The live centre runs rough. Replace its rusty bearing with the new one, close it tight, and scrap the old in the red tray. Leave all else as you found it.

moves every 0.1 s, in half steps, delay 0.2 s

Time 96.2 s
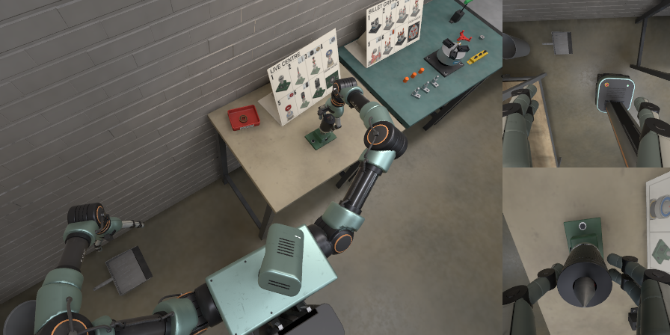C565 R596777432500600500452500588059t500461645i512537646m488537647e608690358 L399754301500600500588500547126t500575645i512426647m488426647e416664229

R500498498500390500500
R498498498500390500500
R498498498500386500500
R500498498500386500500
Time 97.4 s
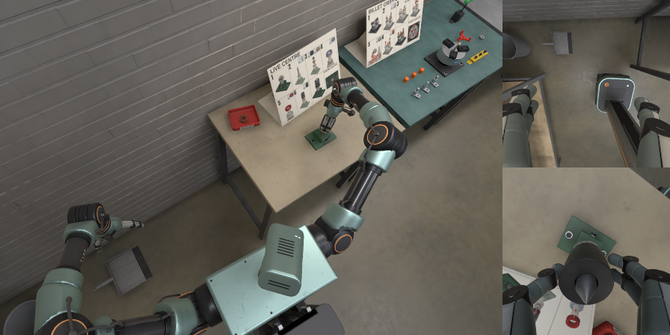C565 R596777432500600501478501402058t500462645i512537646m488537647e608690358 L399754301500600500588500547126t500575645i512426647m488426647e416664229

R500498498500390500500
R500498498500390500500
R501496496500390500500
R501496496502390500500
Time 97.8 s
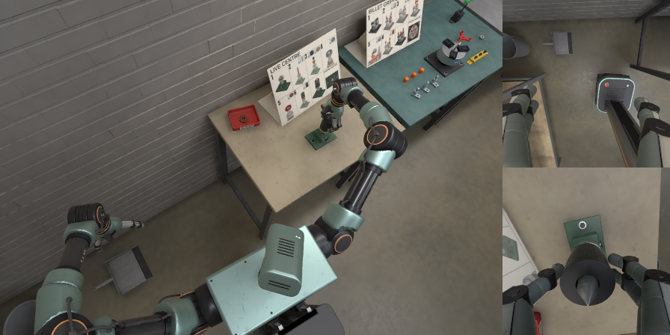C565 R596777432500600500559500419058t500462645i512537646m488537647e608690358 L399754301500600500588500547126t500575645i512426647m488426647e416664229

R500498498502388500500
R500498498500388500500
R500498498500390498500
R500498498502388500500
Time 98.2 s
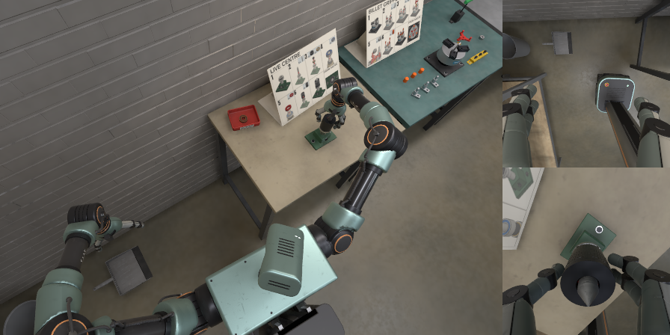C565 R596777432499600500599501488058t500462645i512537646m488537647e608690358 L399754301500600500588500547126t500575645i512426647m488426647e416664229

R501496496500388500500
R501498496500388500500
R500498498500390500500
R500498498500396500500t500504500i500496500m500496500
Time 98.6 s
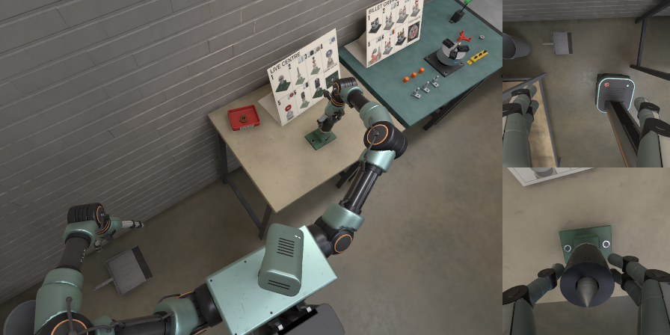C565 R596777432500600500575500566058t500462645i512537646m488537647e608690358 L399754301500600500588500547126t500575645i512426647m488426647e416664229

R501498496500430500500t500510500i500495500m500490500
R501498496500470500500t500505500i500495500m500495500
Rt500499500i500495500m500495500
Ri500495500m500500499
